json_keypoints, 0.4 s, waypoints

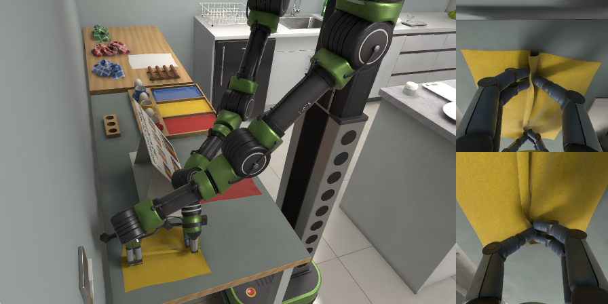R 467 199 813, 0 0 -100, -9 -100 0, 0, tips 0 -2 138, 12 11 143, -12 8 143. L 640 181 814, 0 0 -100, -10 -99 0, 5, tips 0 11 143, 12 -12 144, -12 -10 144. Base. Camera 659 824 1685, -34 -73 -60, -93 36 8
{"right": {"points": [467.1, 198.6, 933.1, 467.7, 208.5, 813.1, 465.8, 188.6, 813.1], "thumb": [0.0, -1.9, 138.3], "index": [11.5, 10.6, 142.6], "middle": [-11.5, 8.5, 142.6]}, "left": {"points": [639.8, 180.7, 934.4, 638.9, 168.5, 814.3, 641.4, 193.2, 814.4], "thumb": [0.0, 10.9, 142.8], "index": [11.5, -11.9, 144.1], "middle": [-11.5, -10.2, 144.1]}, "base": [0.0, 0.0, 0.000]}

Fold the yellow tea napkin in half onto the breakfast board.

{"right": {"points": [467.4, 198.9, 932.1, 467.9, 210.0, 812.1, 465.9, 188.1, 812.1], "thumb": [0.0, -7.7, 143.6], "index": [11.5, 13.6, 144.6], "middle": [-11.5, 9.5, 144.6]}, "left": {"points": [639.6, 181.2, 932.3, 638.6, 169.1, 812.3, 641.1, 193.7, 812.3], "thumb": [0.0, 9.3, 143.1], "index": [11.5, -13.1, 145.2], "middle": [-11.5, -11.4, 145.2]}, "base": [0.1, 0.1, 0.000]}
